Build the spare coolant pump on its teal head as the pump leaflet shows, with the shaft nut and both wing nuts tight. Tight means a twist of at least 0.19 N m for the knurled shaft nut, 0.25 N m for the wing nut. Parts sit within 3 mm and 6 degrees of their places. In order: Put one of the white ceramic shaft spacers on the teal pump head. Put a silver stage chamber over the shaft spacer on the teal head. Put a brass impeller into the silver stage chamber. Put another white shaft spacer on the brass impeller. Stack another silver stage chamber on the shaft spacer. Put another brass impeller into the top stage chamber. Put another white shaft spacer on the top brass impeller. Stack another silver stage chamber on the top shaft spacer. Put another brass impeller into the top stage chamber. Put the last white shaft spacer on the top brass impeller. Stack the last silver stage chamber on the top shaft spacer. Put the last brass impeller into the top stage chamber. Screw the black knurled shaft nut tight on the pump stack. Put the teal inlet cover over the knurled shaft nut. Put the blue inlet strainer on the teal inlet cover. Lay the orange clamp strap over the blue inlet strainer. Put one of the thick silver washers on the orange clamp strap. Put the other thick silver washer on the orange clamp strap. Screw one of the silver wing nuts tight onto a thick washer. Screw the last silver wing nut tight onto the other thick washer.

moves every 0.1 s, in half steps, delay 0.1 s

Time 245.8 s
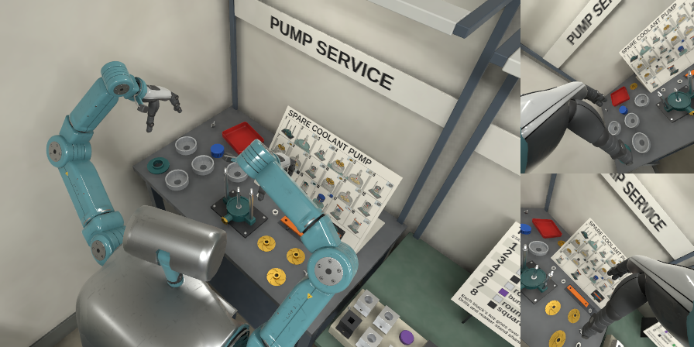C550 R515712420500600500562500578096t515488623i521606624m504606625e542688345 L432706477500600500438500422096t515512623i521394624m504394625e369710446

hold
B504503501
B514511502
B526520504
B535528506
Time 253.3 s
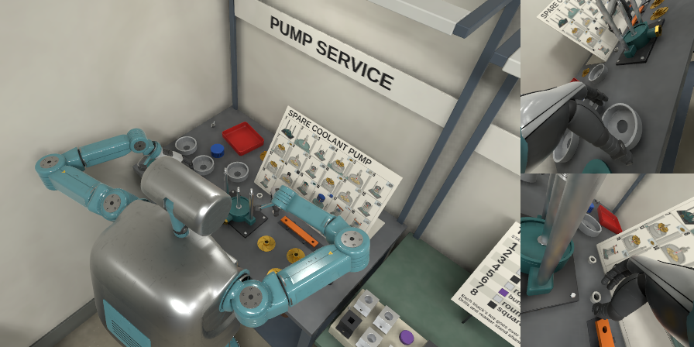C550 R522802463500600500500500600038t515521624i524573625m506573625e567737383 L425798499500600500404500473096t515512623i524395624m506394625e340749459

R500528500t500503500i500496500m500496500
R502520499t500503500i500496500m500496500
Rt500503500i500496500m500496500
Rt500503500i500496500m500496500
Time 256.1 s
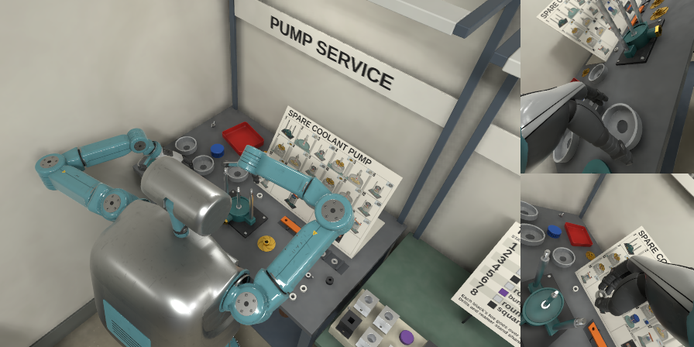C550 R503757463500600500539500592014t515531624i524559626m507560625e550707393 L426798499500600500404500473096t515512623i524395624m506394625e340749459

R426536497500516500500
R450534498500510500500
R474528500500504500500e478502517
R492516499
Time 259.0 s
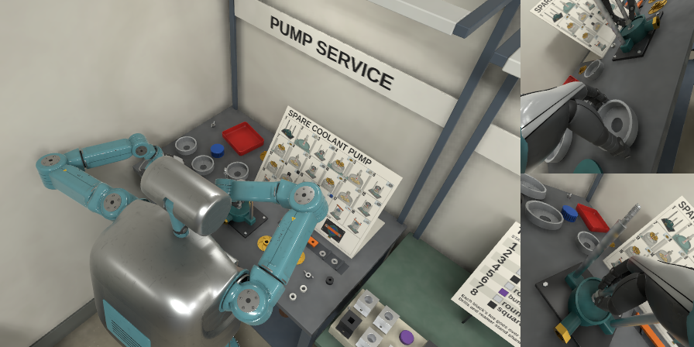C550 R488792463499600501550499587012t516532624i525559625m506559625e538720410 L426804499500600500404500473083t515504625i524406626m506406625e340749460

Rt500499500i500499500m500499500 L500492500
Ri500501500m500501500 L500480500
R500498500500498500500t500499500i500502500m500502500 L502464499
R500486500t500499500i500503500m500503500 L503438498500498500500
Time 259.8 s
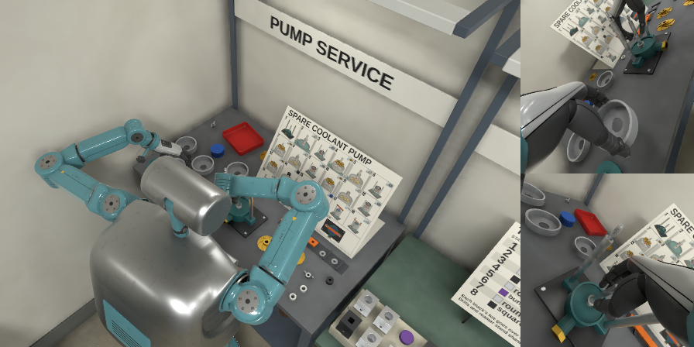C550 R488783464499600501550499587026t516525624i525566626m506566625e539717408 L427783498500600500405500469083t515504625i524406626m506406625e340748460

R502398499m501502500 L526406469500492500500
R505406496500496500500 L532418462500492500500
R511420491501492502500 L539428456498492501500
R520438484501490502500 L546442449498492501500
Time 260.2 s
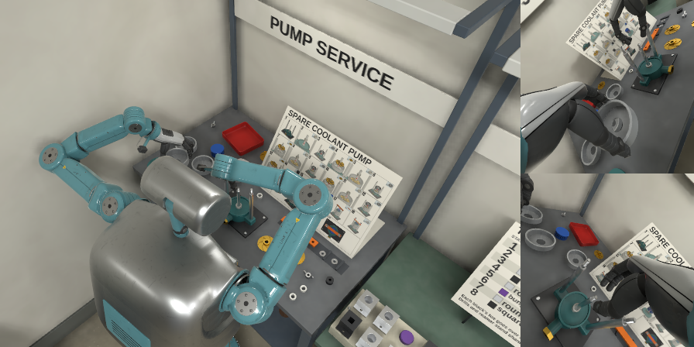C550 R488763463498600502548499588031t515524624i524569626m507570625e539707403 L432764491500600500407500464083t515504625i524406626m506406625e344743466

R529452475501490502500 L553452441500492500500
R540468463500488503500 L558462431499492498500
R551482455501488504500e559500439 L567468424499492498500
R560496447501486504500 L577472424500490500500e574412539
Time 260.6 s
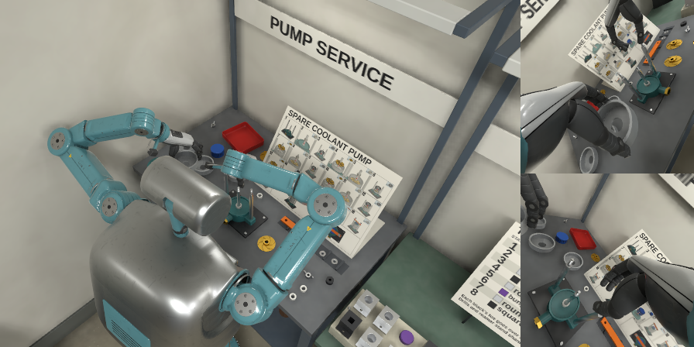C550 R495754457496600502541499591031t515524624i524569626m507570625e547704394 L444754478500600500409500458083t515504625i524406626m506406625e352732474

R567508442500484503500 L583472427500490500500e587402533
R575520436500482503500 L584470439499492498500e599406522
R576528432501480504500 L587468452499492498500e600414513
R578536431501480504500 L586468470499492498500
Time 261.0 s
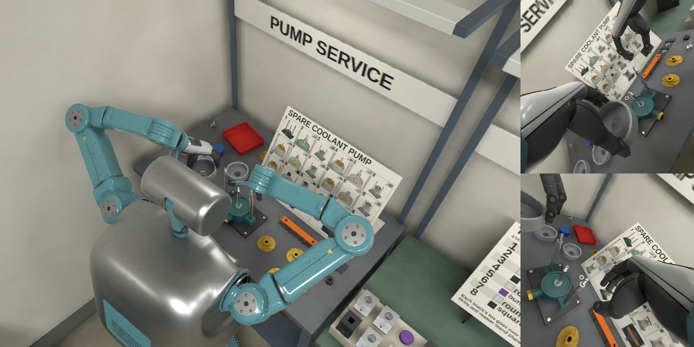C550 R510756444494600503529499596031t515524624i524569626m507570625e562709377 L461748463500600500412500453083t515504625i524406626m506406625e370713481

R576542432499480506500 L584468487499492498500
R573546435499480506500 L577478501499494498500
R571550439498482504500 L567496508500494500500
R565556444500482503500e506556391 L556524510502494499500
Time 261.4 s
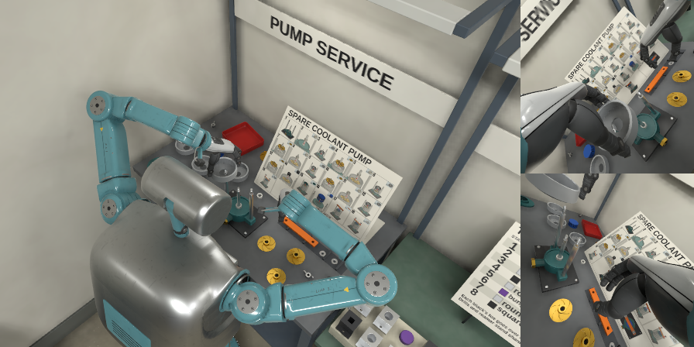C550 R525765430489599502515499599031t515524624i524569626m507570625e574723352 L478743461500600500415499448083t515504625i524406626m506406625e390701481

R557560450500482503500e496546401 L545548508502494499500
R546562461500484503500 L531570506499494498500
R533564471500486503500 L518580504500492500500e533516512
R520554484500492503500 L510568503e520510510
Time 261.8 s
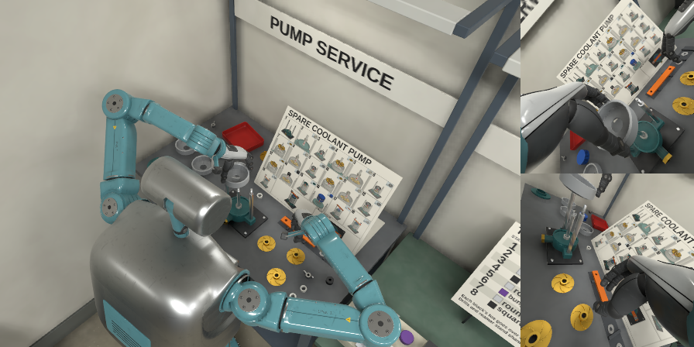C550 R536778420487599501503500600031t515524624i524569626m507570625e574734331 L487754463500600499417499444083t515504625i524406626m506406625e401701483

R511540491498496501500 L503544500
R503522498 L500522500
hold
L499500498
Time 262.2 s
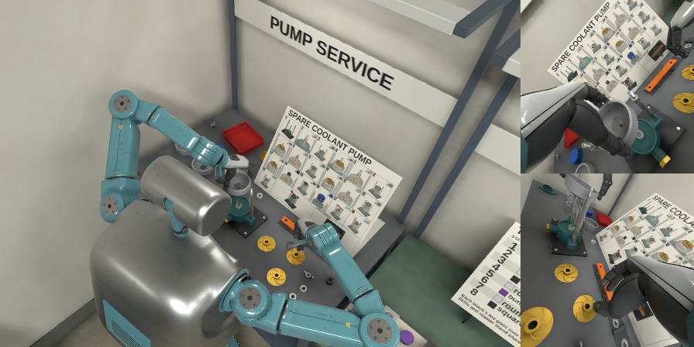C550 R539785419486599500499500600031t515524624i524569626m507570625e573738327 L488763463500600500418500442083t515504625i524406626m506406625e404703485

hold
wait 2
Rt500499500i500502500m500499500
Rt500492502i499511502m499491494
Rt500479502i497523502m498478478
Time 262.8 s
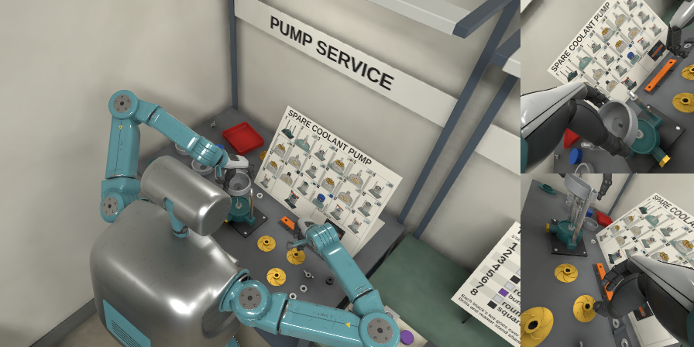C550 R538785418486599500499500600032t515523624i524570626m507570625e573738327 L488763463500600500418500442083t515504625i524406626m506406625e404703485

Rt500473500i496529499m499478463
Rt500474497i495524496m502485460
Ri494513496m502494476
Rm500499488
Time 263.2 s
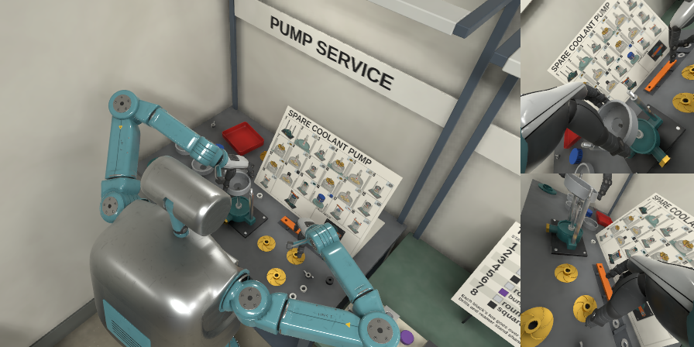C550 R538785418486599500499500600061t515496625i520601626m506545587e573738327 L488763463500600500418500442083t515504625i524406626m506406625e404703485

Rt500497499m500500495
hold
hold
hold
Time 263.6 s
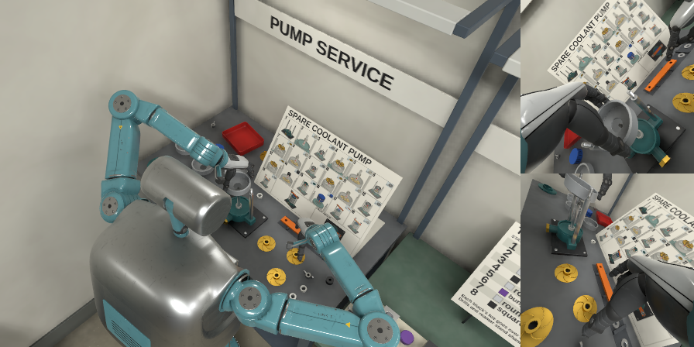C550 R538785418486599500499500600071t515488623i515606624m506543575e573738327 L488763463500600500418500442083t515504625i524406626m506406625e404703485

hold
R500504500t500508501i500491502 L501508502
R500508500t500513501i500485502 L504520502
R500514500t500514500i500484497 L504538502
R500520500t500512494i500488492 L501552502
R500528500t500512488i500489485 L500566500
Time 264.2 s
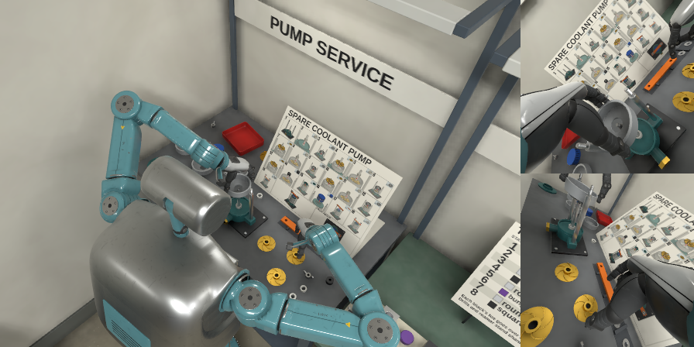C550 R538787418486599500500500600052t515500624i515590625m506543575e573739327 L488767463500600500418500442083t515504625i524406626m506406625e405705486

R500536500t501511484i501490486 L500574500
R500542500t501509488i501492491 L500574500e523532513
R500544500i500497496 L499568498
R499542498t500503497i500498499 L499554498500500497500
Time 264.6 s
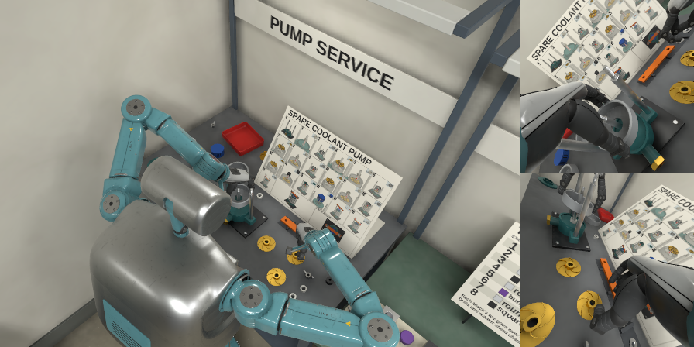C550 R538794419486599500499500600030t516515609i516576608m506543575e573741327 L488782463499600500418500442083t515504625i524406626m506406625e410712489

R500536500t499501500i500498500 L500540500
R500530500t500502500i501496500m500500498 L500524500
R500526500t500501500i500499500m500500499 L500516500
R500518500i500501500
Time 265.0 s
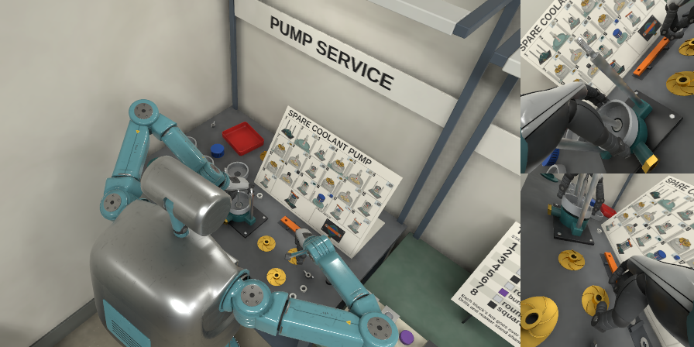C550 R538802418486599500499500600025t516518607i517573607m506543574e574743328 L488791463501600500418501442083t515504625i524406626m506406625e412718491

R500512500m500500501
hold
Ri500501500
hold
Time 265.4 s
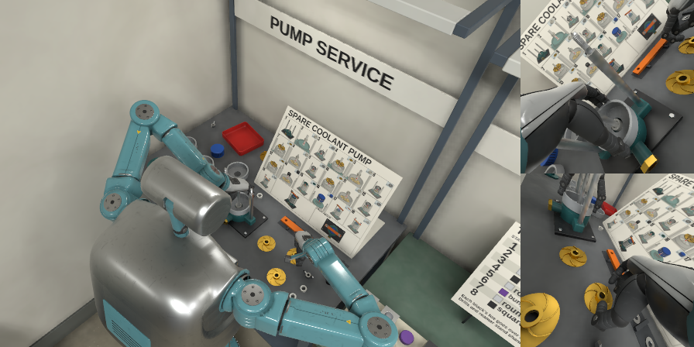C550 R538805418486599500499500600025t516519607i517574607m506543574e574744328 L488792463501600500418501442083t515504625i524406626m506406625e413719491

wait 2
R500510500t500505500i500495500 L500500500500498500500t500494501i500504500m500504500
R500522500 Lt499500500i500501500m500501500
R500530500t501504500i501495500 Lt500501500i500499500m500499500
R500528500i501495500 L500496500t500501500i500498500m500498500
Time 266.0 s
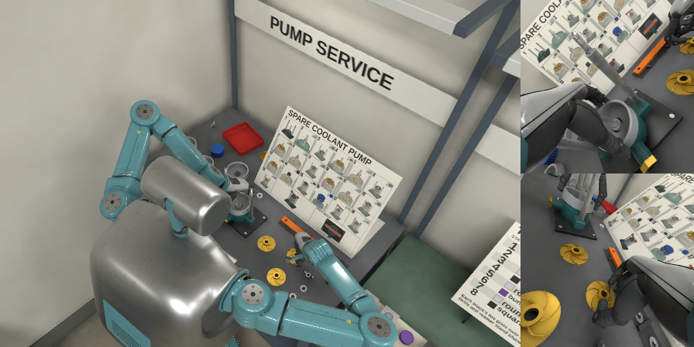C550 R538808418486599500500500600019t516523607i517570607m506543574e574745329 L488792463501600500419501442085t515506625i524406625m506406625e413719491

R500518500t501502500i501495500 L500484500t500501500i500497500m500497500
Rt500502500i500495500 L500468500t500501500i500497500m500497500
Rt500503500i500495500 L500440500t500503499i500494500m500490500e482458486
Rt500504500i500501500 L500414500t500504499e475444479
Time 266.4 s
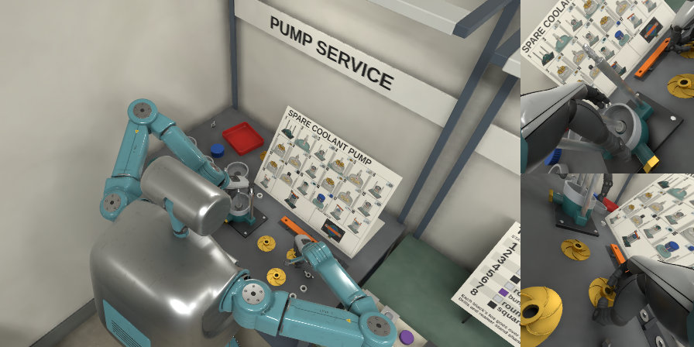C550 R538811419486599500499500600014t517525606i518565608m506543574e574747329 L488787463501600500419501442091t515508624i524401625m506402626e412717491

Rt500504500i500501500 L500396500i500494499e469444476
Rt501504500 L498394501t500503499e466450476
Rt501504500 L493402508498498501500
L488416514498494501500m500499500
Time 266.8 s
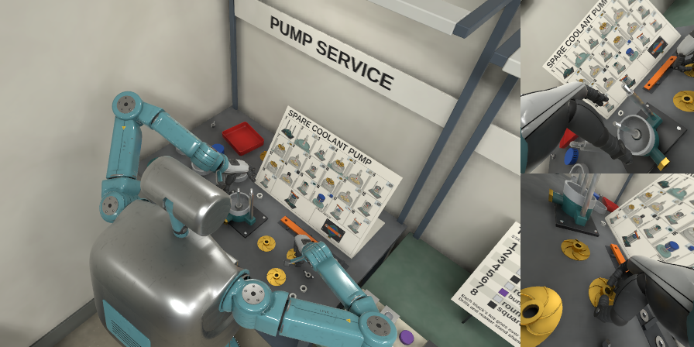C550 R539811418486599500499500600010t518530606i518565608m506543574e574746329 L488766463501600500419501442096t515512623i524396625m506394626e405706486

R500498500t500502500 L480432526500490500500
R500494500t500501499i500497499m500500499 L473450539501488502500
R498482501t500504498i501494498m500500497 L462468552501488502500
R498466501502502499500t500506497i501491496 L456484560500488500500e442516500
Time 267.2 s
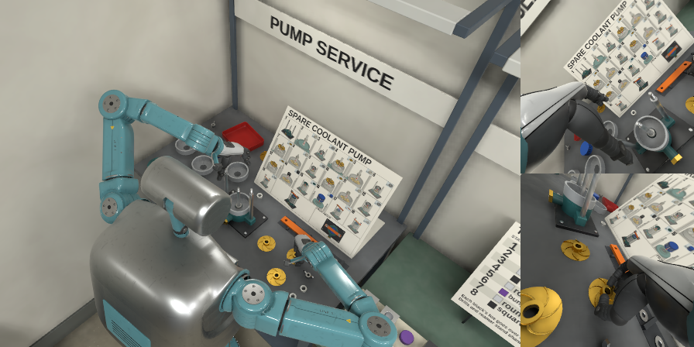C550 R538810418486599500499500600008t518531606i518565607m506543574e574746329 L483753470500600500423500436096t515512623i524396625m506394626e397702484

R498444501502506499500i501493497m500500497 L449498568500488500500e437524501
R495424504500512500500t501506498i501495498m500500497 L444510575500486500500e436534502
R490410510500518500500i501497500m500500497 L440522583500484500500e436544502
R484406515498524501500t500498503i500500504m500500504 L436530586501484502500e436550499
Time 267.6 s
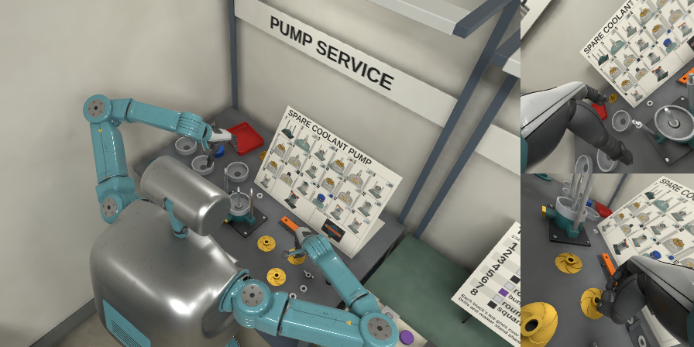C550 R538797419487599501506499600000t518538603i519556604m506543569e574743328 L472753485501600500430500429096t515512623i524396625m506394626e384707484

R481418515498522501500t499499503i499499503 L443530576501486502500e448546498
R487456510t499501502i499498502 L468516543e472522497
Rt499503501i500496500 L491504512500496500500e493502498
Rt500504500i501496500 Le503498500
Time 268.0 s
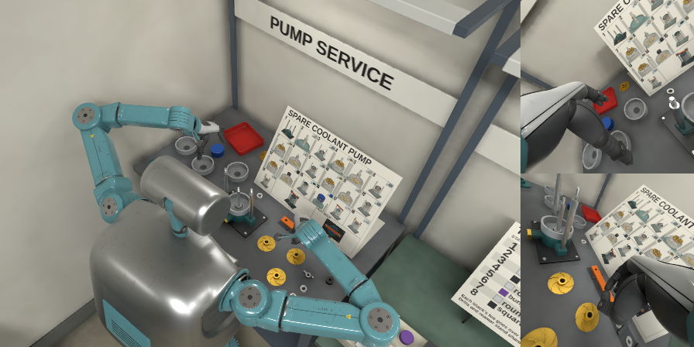C550 R535783422486599502518500598000t518539606i519555608m506543573e575737333 L463758497500600500436500424096t515512623i524396625m506394626e373716484

Rt500504500
R500500500t500502499i500498499
Ri500497499m500500497 L500500500
R500500500
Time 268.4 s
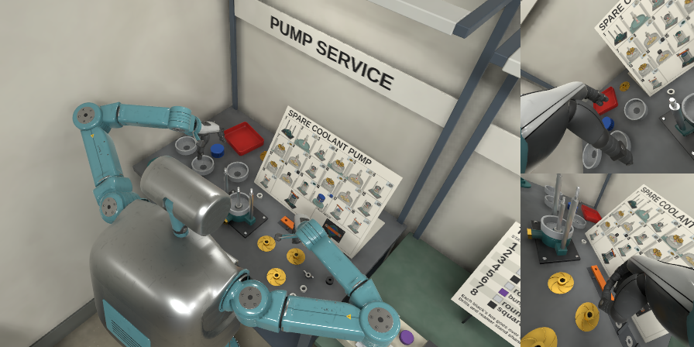C550 R535784422486599502518500598000t517541606i519553608m506543574e575737333 L463758497501600500436500423096t515512623i524396625m506394626e374716484

Rm500500497
Rm500500497
Rt501502499
hold
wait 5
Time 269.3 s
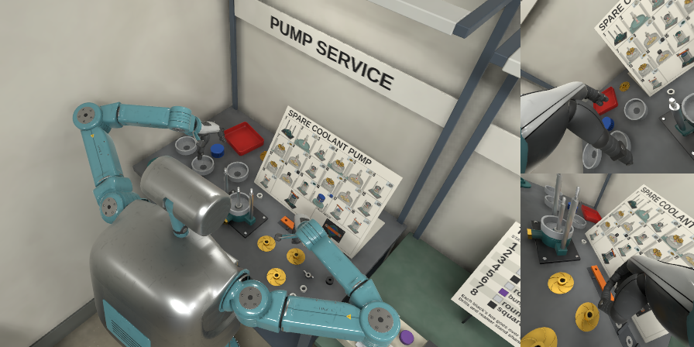C550 R535784422486599502517500598000t517540606i519552608m507543569e575737333 L463758497501600500436500423096t515512623i524396625m506394626e374716484

Rt500502499i500499499
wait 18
Rt500501499
hold
R502504499t500496500i500505500m500500501
R502510499t499488501i498515501m500500502
R503516498t499481501i498520500m500500505
R505522496500498500500t499483500i498517499m500500505
R506530495500492500500
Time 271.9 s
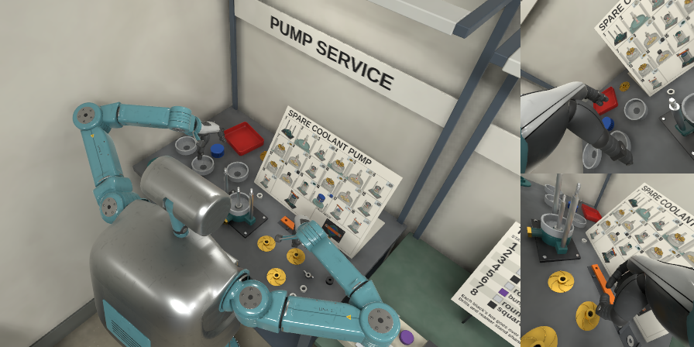C550 R535785421486599502517500598010t517529607i518566608m507543571e575738332 L463758497501600500436500423096t515512623i524396625m506394626e374716484

R507538492500488500500i499503500
R509544493500486500500
R509548493500484500500
R508546494500484500500
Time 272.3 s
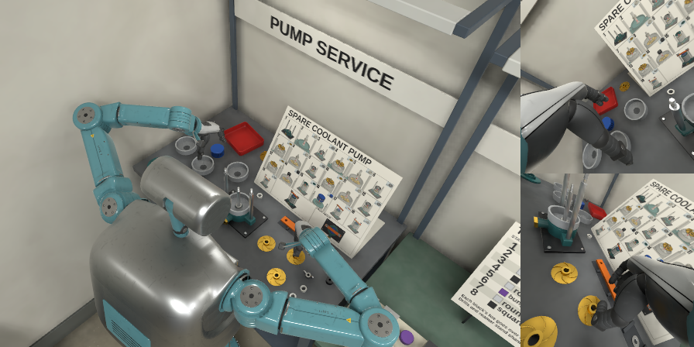C550 R537793420486599501510500600025t516519606i516574608m507543574e574741330 L463758497501600500436500423096t515512623i524396625m506394626e374716484

R507540492500486500500
R506534495500492500500
R505526496500496500500
R503518498
